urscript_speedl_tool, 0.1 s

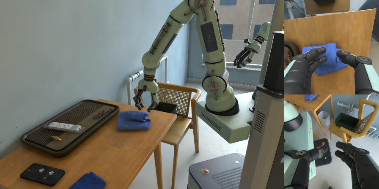R 645 412 1369, -59 80 -12, -5 11 99, 23, tips 0 -23 176, 15 22 178, -15 21 178. L -2 549 1054, -14 99 8, 88 16 -45, 30, tips 0 27 177, 15 -26 178, -15 -25 178. Camera 1384, -1 41 91, 100 4 0

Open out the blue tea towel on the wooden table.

speedl(in_tool([0.000, 0.000, 0.000, 0.00, 0.00, 0.00]), a=5) # right
rq_move(217) # right
set_thumb([0.000, 0.000, 0.000]) # right
set_index([0.000, 0.000, 0.000]) # right
set_middle([0.000, 0.000, 0.000]) # right
speedl(in_tool([0.004, 0.010, 0.084, 0.00, 0.00, 0.00]), a=5) # left
rq_move(205) # left
set_thumb([0.000, 0.000, 0.000]) # left
set_index([0.000, 0.000, 0.000]) # left
set_middle([0.000, 0.000, 0.000]) # left
